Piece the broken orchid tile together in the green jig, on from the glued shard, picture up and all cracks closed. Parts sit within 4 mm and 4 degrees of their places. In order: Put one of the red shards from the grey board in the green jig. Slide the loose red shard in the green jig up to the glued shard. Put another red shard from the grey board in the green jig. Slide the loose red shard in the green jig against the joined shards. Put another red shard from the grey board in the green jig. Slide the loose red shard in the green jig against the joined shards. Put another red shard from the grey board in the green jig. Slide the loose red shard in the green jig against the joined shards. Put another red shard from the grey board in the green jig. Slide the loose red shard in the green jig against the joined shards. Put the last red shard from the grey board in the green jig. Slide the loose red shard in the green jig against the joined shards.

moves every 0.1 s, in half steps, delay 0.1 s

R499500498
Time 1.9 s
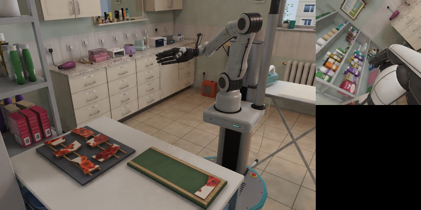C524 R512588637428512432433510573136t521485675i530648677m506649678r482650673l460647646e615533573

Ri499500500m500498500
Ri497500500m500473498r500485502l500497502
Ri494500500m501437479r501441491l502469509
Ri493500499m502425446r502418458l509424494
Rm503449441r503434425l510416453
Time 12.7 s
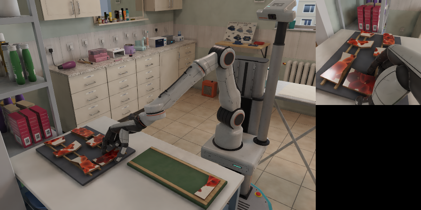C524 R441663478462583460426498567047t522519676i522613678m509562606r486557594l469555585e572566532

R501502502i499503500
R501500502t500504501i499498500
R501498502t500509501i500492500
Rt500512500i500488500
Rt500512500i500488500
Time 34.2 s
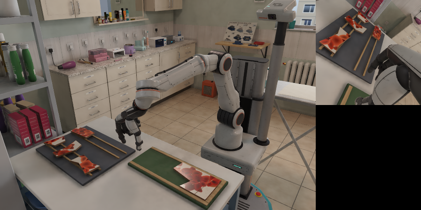C524 R463644473507600497427507568051t521517677i521615678m509562605r486557593l470555584e566570522

R399496544486502519500
R397498545484500520500t500502500i500498500
R396498543484500520500t500510500i500491500m500500497r500500497l500500498
R396498543486502521500t500503500i500497500m500500499r500500499l500500499
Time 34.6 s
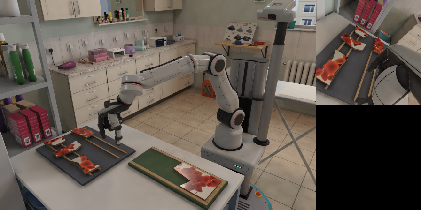C524 R436643483493599485427506568051t521516677i521617678m509562606r486557594l470555585e558573525

R395498546486502521500t500498500i500501500m500500501r500500501
R395500546484502520500l501500501
R393502547484502520500
R393508547485502522500
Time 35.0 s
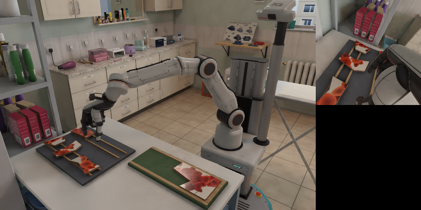C524 R415643491483595475427504568050t522518677i521615678m509562606r486557594l470555584e550577527

R394514544485500522500
R398518542484500520500
R401522543484502520500
R404526541485502522500
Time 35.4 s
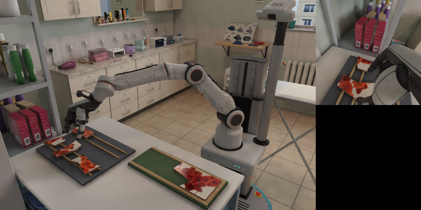C524 R391646500471589465426503567051t522517677i521615678m509562606r486557594l470555585e537585530

R406528540485502522500
R421532534486502519500
R445536524490502515500
R470528512494502510500
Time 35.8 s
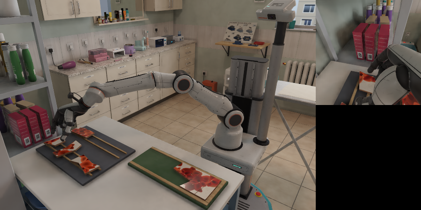C524 R371652508461581456426501567051t522517677i521615678m509562606r486557594l470555585e525598534

R489512506
hold
hold
hold
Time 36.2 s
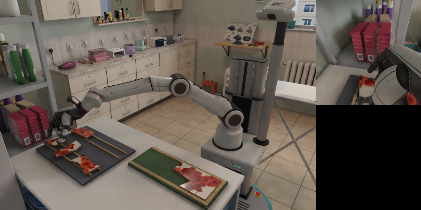C524 R366656509457578454427500568051t522517677i521615678m509562606r486557594l470555585e523601535

R501514497
R501528497
R502530499
R504520503
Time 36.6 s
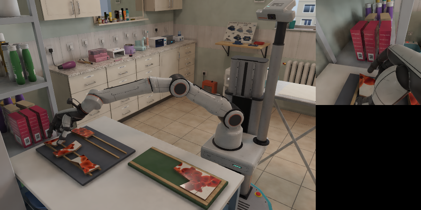C524 R366659509457578454427500568051t522517677i521615678m509562606r486557594l470555585e522602534

R502510504
hold
hold
Rt500503500i500499500
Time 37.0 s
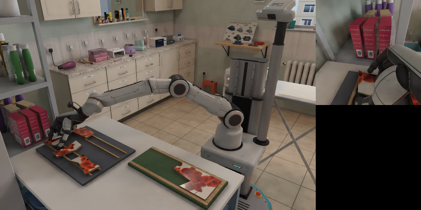C524 R366663509457578454427500568049t522518677i521615678m509562606r486557594l470555585e522602535

Rt500502500
R502500499t500504500i500498500
Rt500508500i500492500
Rt499512500i500488500
Rt499511500i500488500
Rt499501499i500495499m500500499
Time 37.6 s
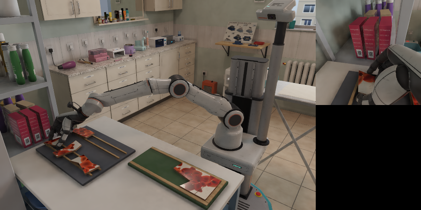C524 R366663509457578454427500568037t522527677i521609679m509562606r486557594l470555585e522602535

Rt500508498i502487497m500500496r500501496l500501497
Rt500517496i502478495m500499495r500500496l501500496
Rt500520496i502475495m500500495r500500496l501501496
Rt500521496i502472494m500500495r500500496l501501496
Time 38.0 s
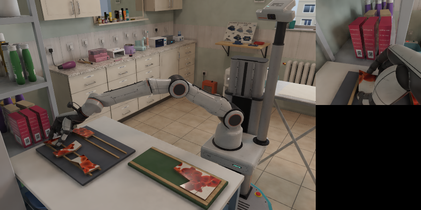C524 R365663509457578454427499568032t523531676i522607678m509561601r486557590l470556581e522603535

Rm500500496r500500496
R506498499i503471494m500500496r500501496l500501497
Rt501519496i503472494m500500496r500501496l500501497
Rm500500496r500501496l500501497
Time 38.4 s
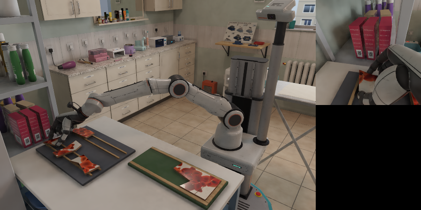C524 R365663509457578454427499568032t522532676i521608678m509562595r486558585l470557577e522603535

Rm500500496r499501496l500501497
R505492497
R508484498i503471494m500502497r499502498l500501498
R523470492
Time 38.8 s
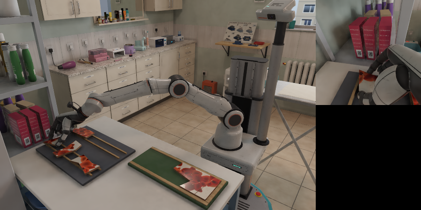C524 R366662509457578454427500568033t522530676i521606678m509562590r486559581l469559573e522602535

R541462487501502502500
R564464479501510502500t502523495i503475494r500502499
R585474472499520498500
R600478461501528497500
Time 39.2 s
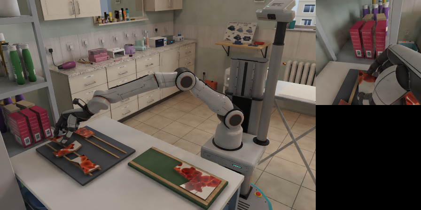C524 R376656506454577456430499572034t522529676i521605678m509564589r486561580l469559572e529593533

R607482457501532497500
R605482458502532499500
R606484460502532499500
R609486458501532497500
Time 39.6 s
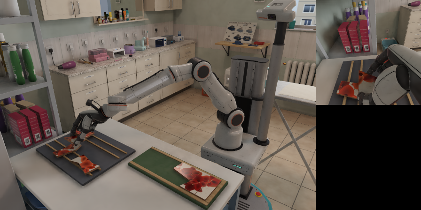C524 R401652497443577470452499588034t522529676i521604678m509564589r486561580l469559572e549577527

R613490456500534496500
R610494456501534497500
R605498458501534497500
R603500459500536496500
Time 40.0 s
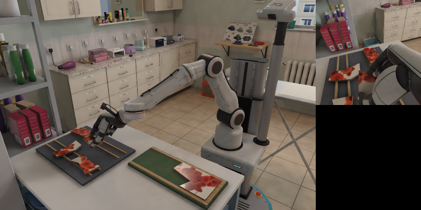C524 R422651490438577483473499596034t522529676i521604678m509564589r486561580l469559572e557574523

R600500459500536496500
R603502455501536497500
R603504455501536497500
R604506457501536497500
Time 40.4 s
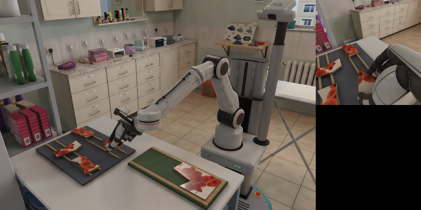C524 R444651481436577500499499600034t522529676i521604678m509564589r486561580l469559572e562573516

R605508458501536497500
R606510460501538497500
R603512464499538498500
R602514462499538498500
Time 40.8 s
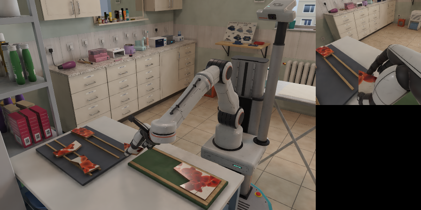C524 R468652474439577517526499597034t522529676i521604678m509564589r486561580l469559572e565576508

R603512459499540498500
R595514457499540498500
R584518458500538496500
R564522467500532496500
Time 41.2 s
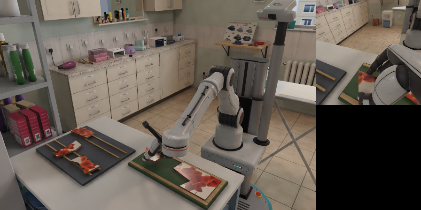C524 R490655466446577534553500585034t522529676i521604678m509564589r486561580l469559572e565581499

R542524477499522498500
R522518490499512498500
hold
hold
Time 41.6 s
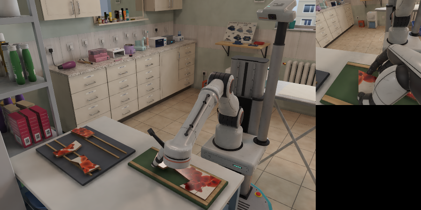C524 R498659462452577541564499577034t522529676i521604678m509564589r486561580l469559572e564586493

hold
hold
hold
R499498503t503523495i502476495
R497498504
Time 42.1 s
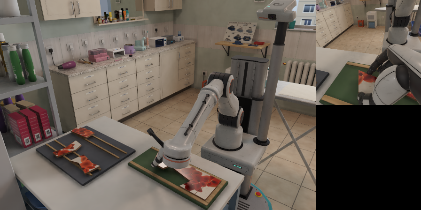C524 R498659462452578541564499577034t522529676i521604678m509564589r486561580l469559572e563586493

hold
hold
hold
R501506502496502497500
R501512502494502494500
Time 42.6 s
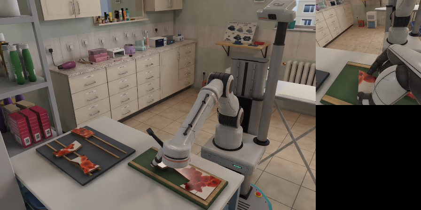C524 R497659462452578541564499577034t523529676i520604678m509564589r486561580l469559572e563586493

R499514503
R499512503499500498500
R501508502499500498500
R501504502t501518497i503482497
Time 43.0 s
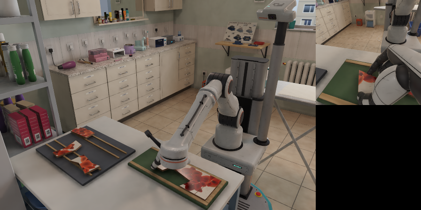C524 R498663462455580539565499576034t523529676i520604678m509564589r486561580l469559572e562587493

Rt500506499i501494499
R500502500t500499500i499501500
Ri499502500
Rt500499500i499502500
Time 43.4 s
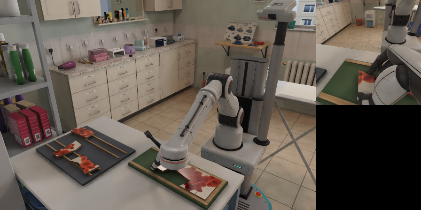C524 R498663462455580539565499576036t523527676i521605678m509564589r486561580l469559572e562587493

Rt500499500i499503500
Rt500496500i499506500m500499503r500499502l500499502
Rt499495500i500507500m500499508r500500505
Ri500508500m500498510r500497508l501497507
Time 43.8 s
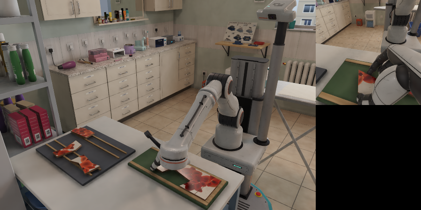C524 R497663462455580539564499576038t523525676i521606678m509563590r486561580l469559573e562587493

Rt498497500m500499510r500499504l501499504
Ri500504501m500500507r500496506l501498507
Rm500500505r500497505l501499506
R499500503498500501500t497498501l501498504
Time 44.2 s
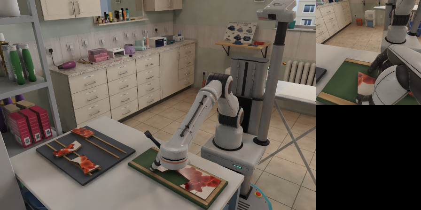C524 R498663462455580539565499576043t523522676i521612678m509561603r486558588l469556579e562587493

R500498504496500505500m500500501r500500502l500500502
R502496504490500508500i500501500r500501502l500500501
R501496502489500508500
R499496498490500508500t501502500i499500500
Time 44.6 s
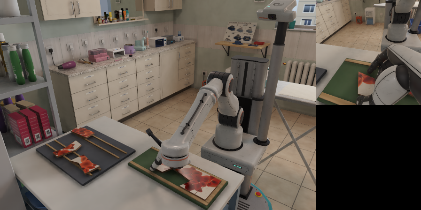C524 R498662462453580537565504576046t520520677i522613678m509561605r486556593l469555584e563585494

R494498489493500504500i499499500
R489500481i499497500
R487500477i499496499
R487498477i499495499
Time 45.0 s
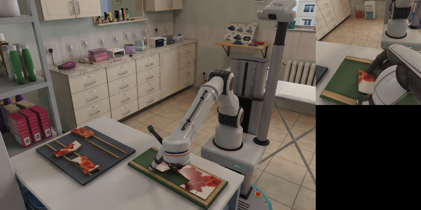C524 R496662459450580533565508576045t521522677i522615678m509561605r486557594l469555585e564585494

R488498482
R491498487
R494498494
Ri501499501
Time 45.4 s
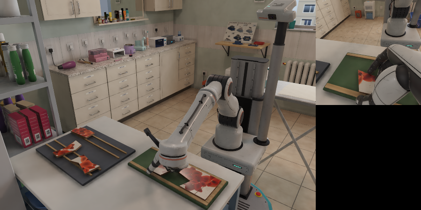C524 R494662455451580533565508576043t521522677i521612678m509561605r486557594l469555585e562589491

hold
Ri501496500
R499498503
R502494508
R502488512498498501500t501504499i500499500
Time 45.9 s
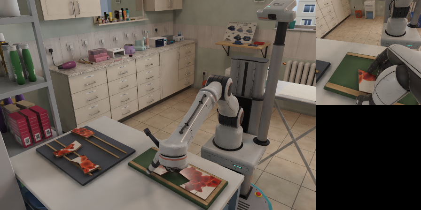C524 R494661455450580533565509576044t521522677i522612678m509561605r486557594l469555585e562589491

R500474512496494497500i500498500
R497464511496492493500t501509499i500493500m500500497r500501497l501501498
R491464516494484485500t500508499i500492499m500500496r500500496l501501496
R484474525492476477500t500502500i500497500m500500501r500500501l500500501
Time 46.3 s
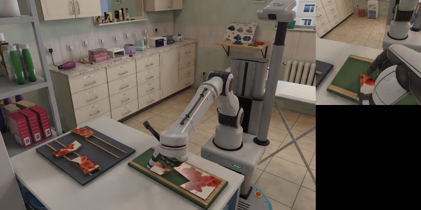C524 R494656456452583528561508579033t522529676i522606678m509562603r486557592l470556583e563585494

R478484530489472472500t500504501i500496501
R473496531490470469500t500509501i500491501
R474506528493470470500t500510500i500488500
R477512524495474471500t500511500i500486500
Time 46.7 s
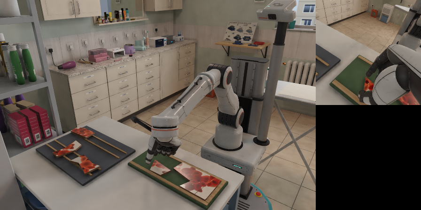C524 R489654462467594512543503590021t522537677i522598679m509561605r486557594l469555585e563580502

R481514520496480477500t500510500i501486500
R484516513499486485500t499510500i500493499
R493520508501492493500t499504500i500494499
R501522502t500504500i500497500
